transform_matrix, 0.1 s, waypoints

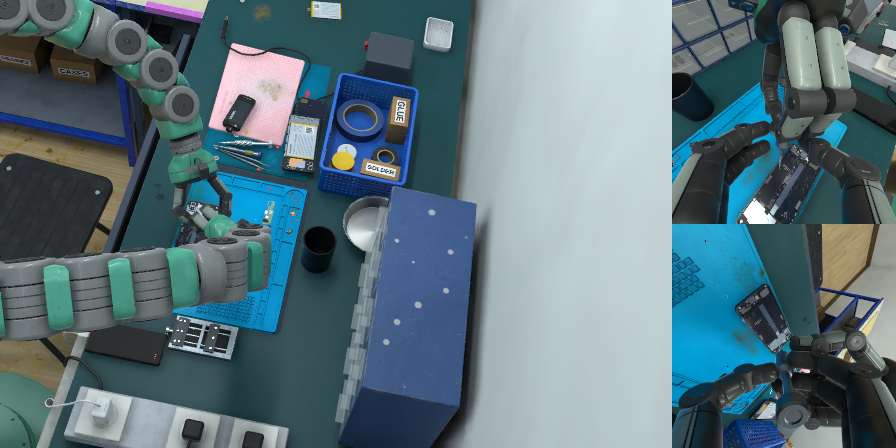R 642 77 127, -13 68 -72, -53 57 63, 7, tips 0 -14 129, 12 10 131, -12 9 131. L 639 91 128, 12 -70 -71, -99 -17 0, 28, tips 0 23 145, 12 -22 146, -12 -22 146. Camera 455 -762 1531, 26 48 -84, 95 -29 13
right matrix: -0.840 -0.528 -0.126 0.642 -0.461 0.571 0.680 0.077 -0.287 0.629 -0.722 0.127; gripper: 0.007; thumb: 0.000 -0.014 0.129; index: 0.012 0.010 0.131; middle: -0.012 0.009 0.131
left matrix: 0.122 -0.985 0.120 0.639 -0.696 -0.172 -0.698 0.091 0.708 0.002 -0.706 0.128; gripper: 0.028; thumb: 0.000 0.023 0.145; index: 0.012 -0.022 0.146; middle: -0.012 -0.022 0.146

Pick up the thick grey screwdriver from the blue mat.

right matrix: -0.838 -0.533 -0.121 0.642 -0.460 0.568 0.682 0.077 -0.294 0.627 -0.721 0.127; gripper: 0.000; thumb: 0.000 -0.010 0.127; index: 0.012 0.004 0.127; middle: -0.012 0.004 0.128
left matrix: 0.124 -0.984 0.126 0.631 -0.696 -0.177 -0.696 0.130 0.707 -0.001 -0.707 0.158; gripper: 0.033; thumb: 0.000 0.025 0.145; index: 0.012 -0.024 0.146; middle: -0.012 -0.024 0.146
